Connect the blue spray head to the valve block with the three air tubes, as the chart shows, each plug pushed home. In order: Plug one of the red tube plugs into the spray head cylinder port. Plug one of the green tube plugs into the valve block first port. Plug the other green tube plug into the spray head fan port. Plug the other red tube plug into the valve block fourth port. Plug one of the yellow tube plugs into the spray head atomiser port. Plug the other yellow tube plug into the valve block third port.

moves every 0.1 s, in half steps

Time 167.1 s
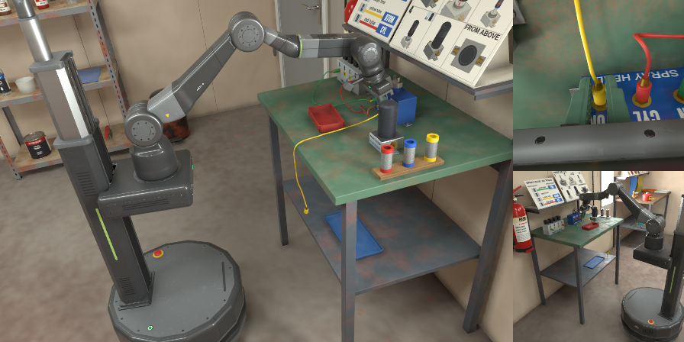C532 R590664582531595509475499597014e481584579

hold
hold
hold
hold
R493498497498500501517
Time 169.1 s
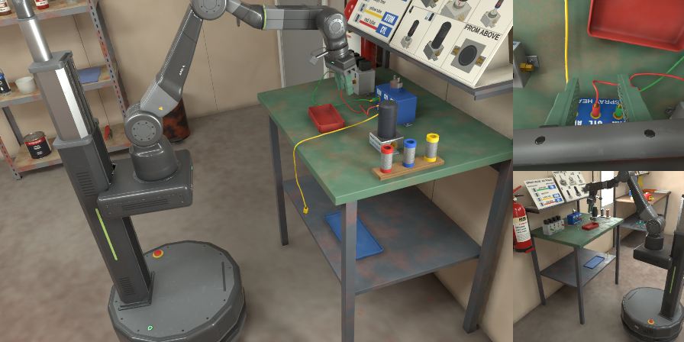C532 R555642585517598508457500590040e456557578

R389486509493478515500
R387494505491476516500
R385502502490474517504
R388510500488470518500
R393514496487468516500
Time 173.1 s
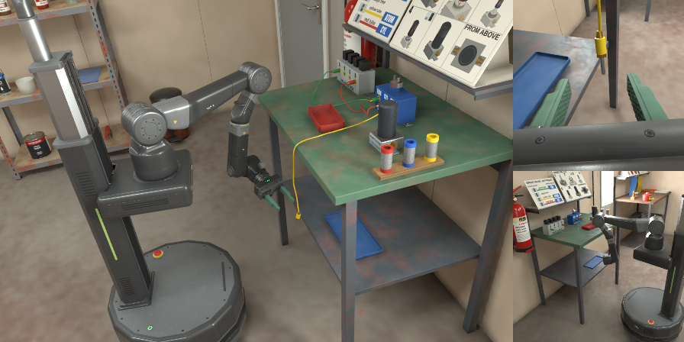C532 R500747573556533424419500441060e481638625

hold
hold
hold
hold
hold
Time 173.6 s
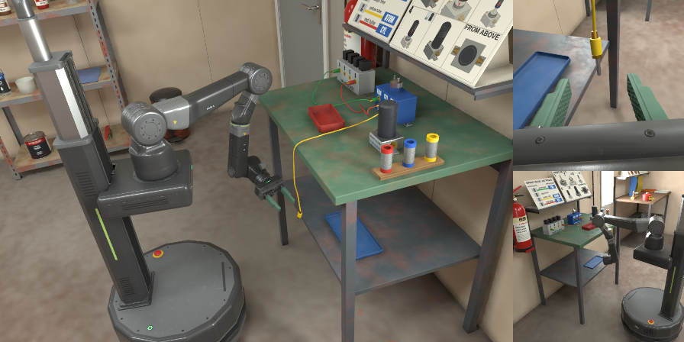C532 R501747573556533424419500441060e482638624

R501498494504500502500
R506498488508500504497
R518496477513500508507
R524494469516500513490
R527494465520500515500
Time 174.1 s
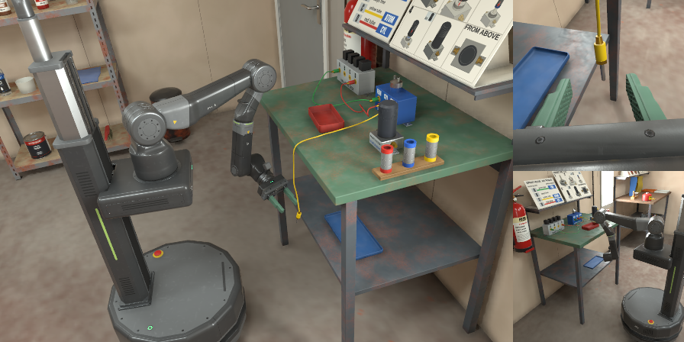C532 R504747569553543427419500441057e487632614

R527496465520500515494
R524496469518500512500
R521496474515498511500
R514496481511498509500
R508498487506500505500
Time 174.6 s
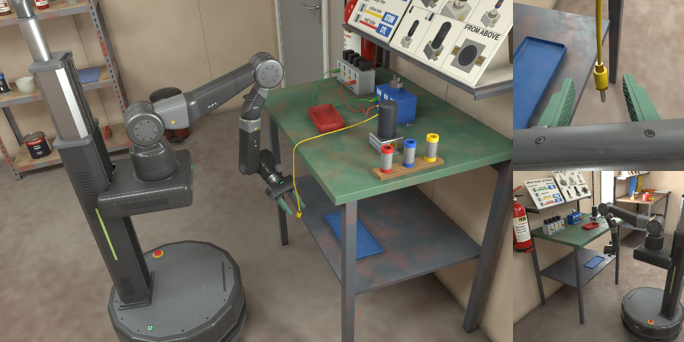C532 R510746562548559435420499440051e493621596

hold
R502498499
R500498500502500499500
hold
hold
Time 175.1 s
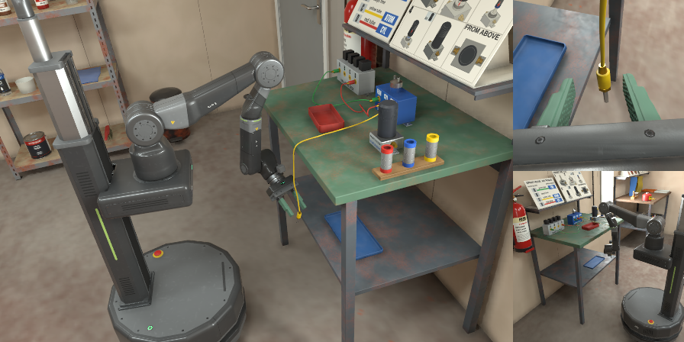C532 R511746561548560436420500440051e493620594

hold
hold
hold
hold
hold
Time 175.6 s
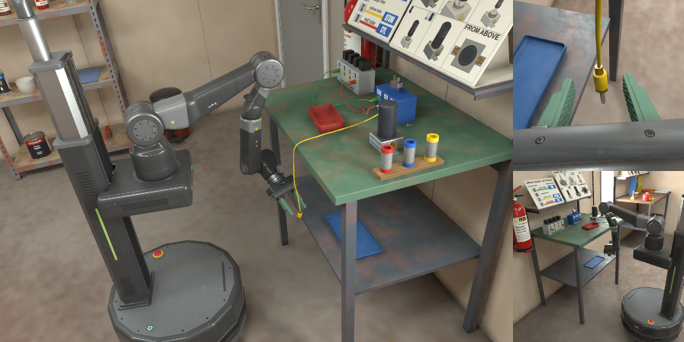C532 R511746561548560436420500440051e493620594

hold
R501502494500500500481
R503506491
R505510489
R505510489
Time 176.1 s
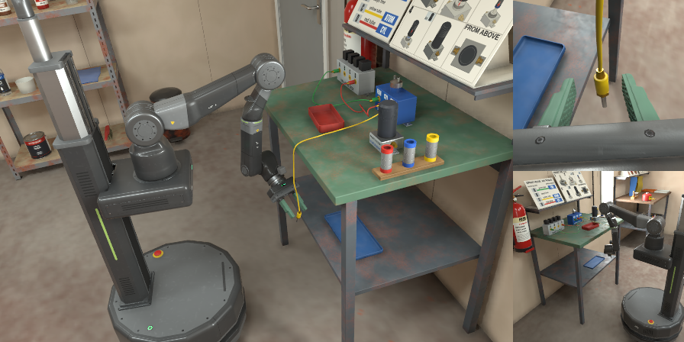C532 R511747560547560436420500440038e494622592

R505510489
R503508491
R501504494
hold
hold
R499498498500500500468
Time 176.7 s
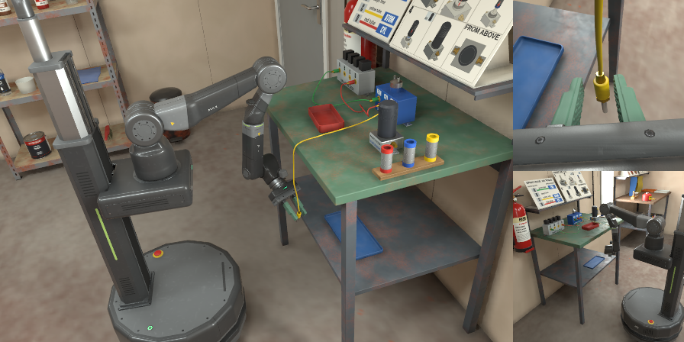C532 R512749558547560436420500440032e495624590

hold
hold
hold
hold
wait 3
R493496505499500498500
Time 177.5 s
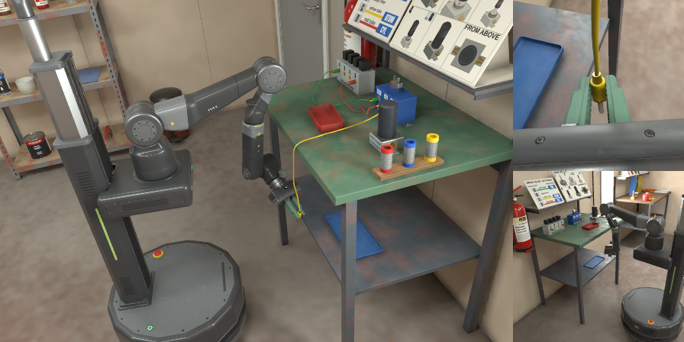C532 R512749558547560436420500440014e495624589

R488490511496500498500
R476482519494500495500
R465474527491502494500
R453464537489504491500
R446454545489504491500
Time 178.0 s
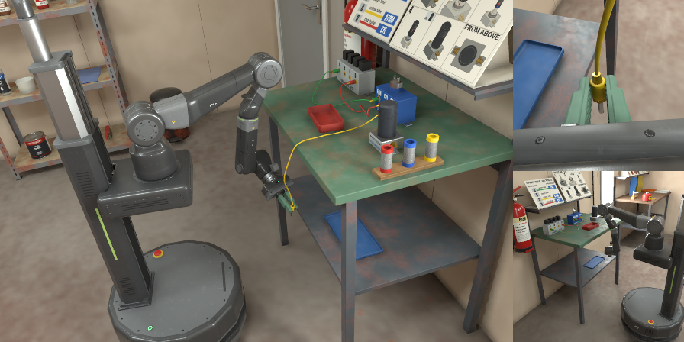C532 R505743564550554432419500441014e491623603

R442444543490506492500
R443436537492508496500
R447430529497512499500
R453424523502516503500
R456420518508518504500
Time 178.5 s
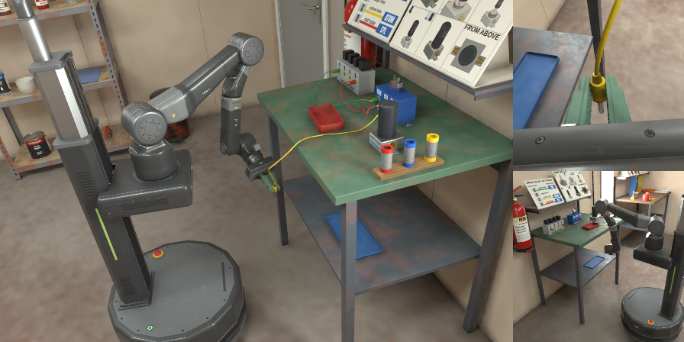C532 R491726573545549426414500448014e475608623

R459418514512520506500
R464418511515522507500
R466418511516524509500
R469416512517526507500
R474414511519526506500
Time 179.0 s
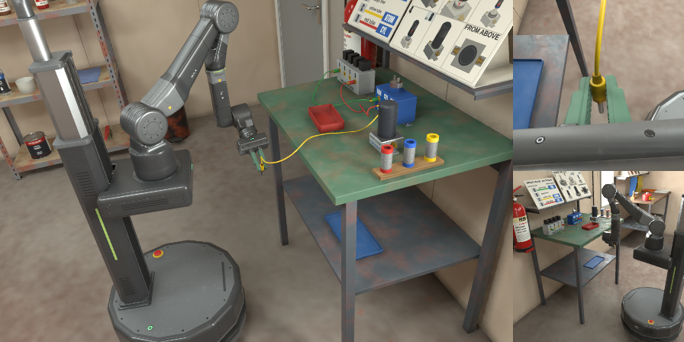C532 R482704577526562426406500467014e457578620

R482418513519526506500
R489420512518526505500
R494424512519526504500
R495428511519524504500
R497432509521524502500
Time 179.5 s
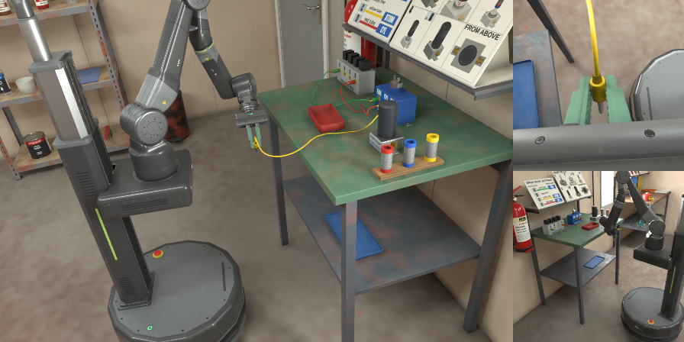C532 R479684581507576435401500489014e440556605

R498434511521524502500
R500436510523524501500
R501436509522522500500
R504436509522522500500
R505438511522524497500
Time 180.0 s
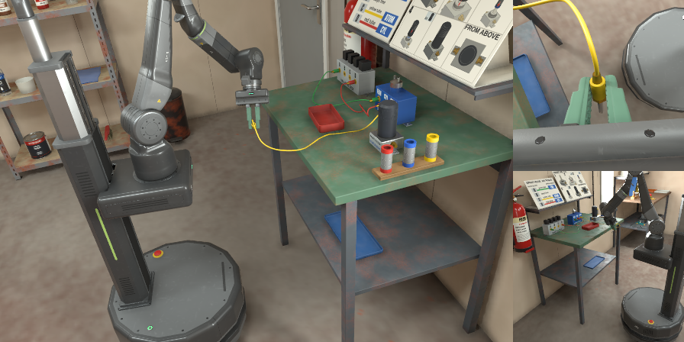C532 R479666584495588452401499510014e427544590

R505438511522524497500
R504436512522522497500
R506432515521522495500
R506430520522522492500
R509428523522522492500
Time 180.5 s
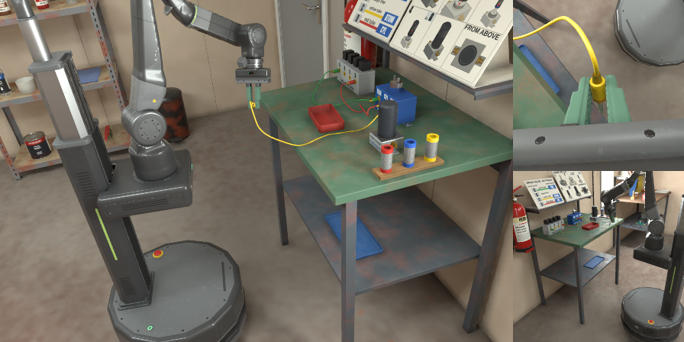C532 R481649588491596473405500531014e415539578

R509426528522522492500
R511424534522524492500
R515424539520522491500
R515422543520522491500
R517422546521522488500
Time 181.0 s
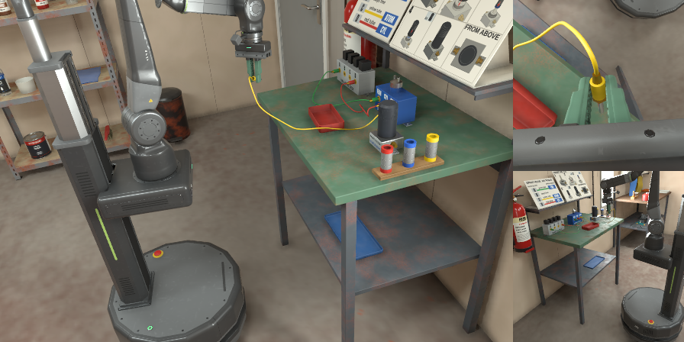C532 R484628597496600493413499550014e405536572

R519422548520522486500
R518424551518520487500
R515436543515516490500
R511450534512514492500
R509466523508510494500
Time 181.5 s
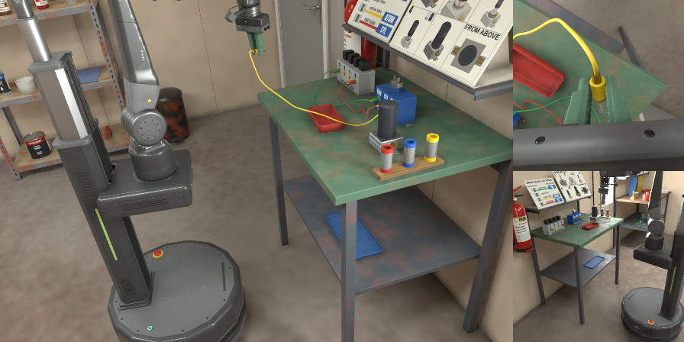C532 R489610609506600508423500564014e401535569

R505480514507506495500
R502490506
hold
hold
hold
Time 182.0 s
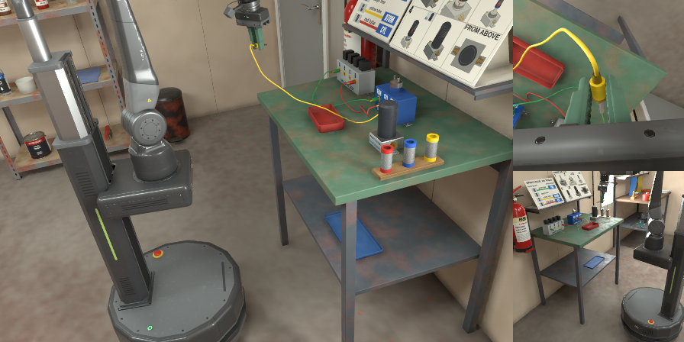C532 R490608611508599511425499566014e400535569

hold
hold
R501502497
hold
R500500500
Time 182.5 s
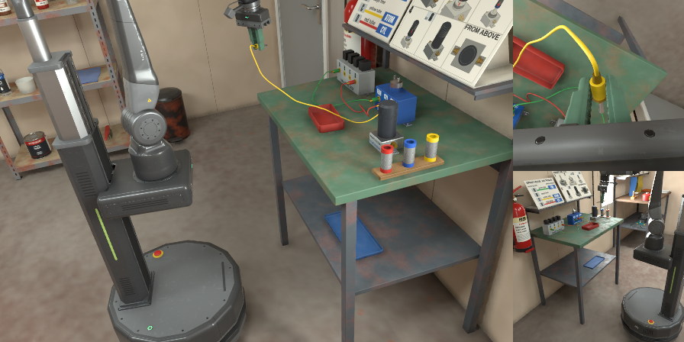C532 R490608611508599511425499566014e400535569

hold
hold
R502500506
R509502516502504499500
R521504534503508498500
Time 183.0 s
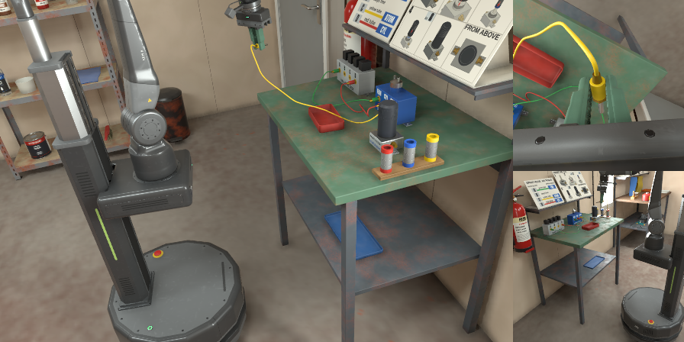C532 R491608613509599511425499567014e401536570

R529504548505512497500
R537510560505514494500
R543514565505516494500
R546518566505516494500
R547520565505516494500
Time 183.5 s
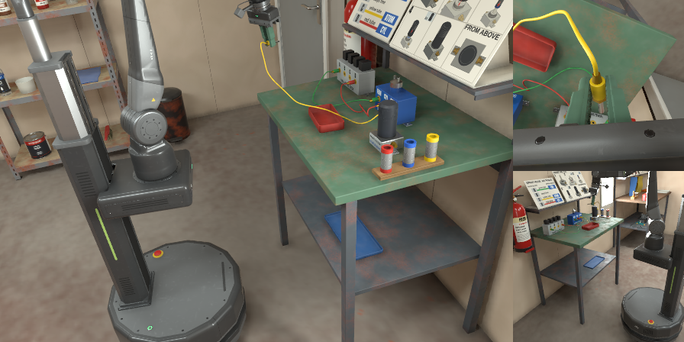C532 R501611628514598513435499576014e411538579

R548524562505516494500
R551528557505516494500
R555532552505516494500
R558534545504518492500
R558542538504516492500
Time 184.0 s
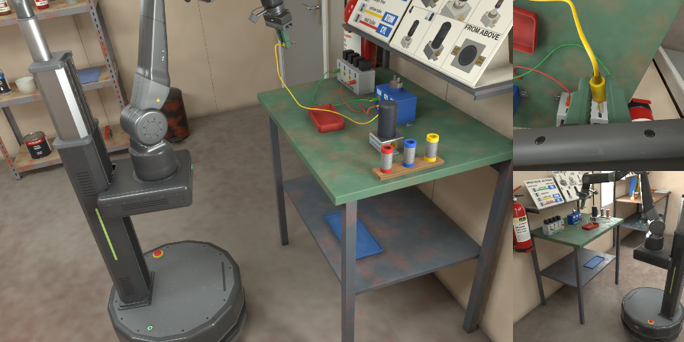C532 R516620644522597514447499585014e424543591

R555548530504516495500
R553556524504514495500
R551560521504514495500
R546562517501512494500
R544562514501512494500
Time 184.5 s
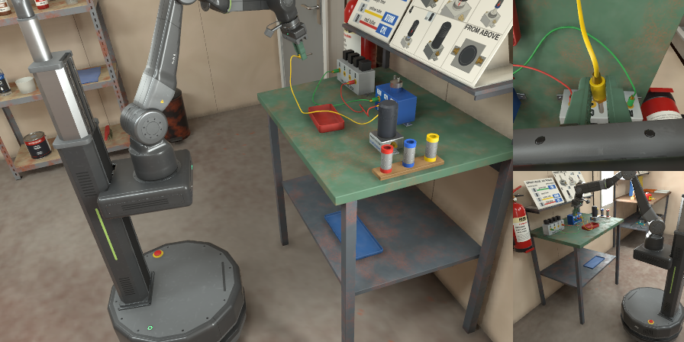C532 R530635651527595513459500591014e436552600

R544564514502512496500
R545564513502510496500
R548564513502508496500
R549560515501508497500
R554556514502508499500
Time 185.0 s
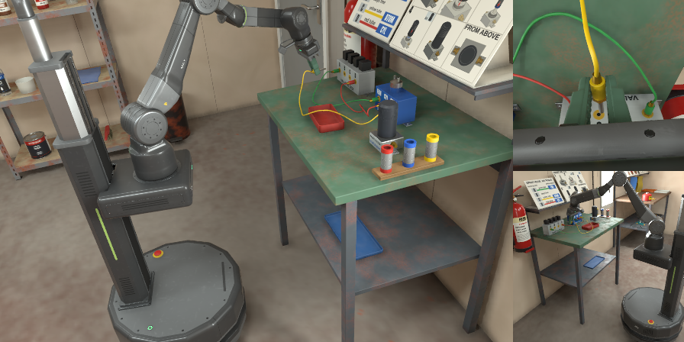C532 R543653655531594511467500595014e448563609

R556550515502508499500
R554540514
R547532511500504500500
R539524507
R531518506
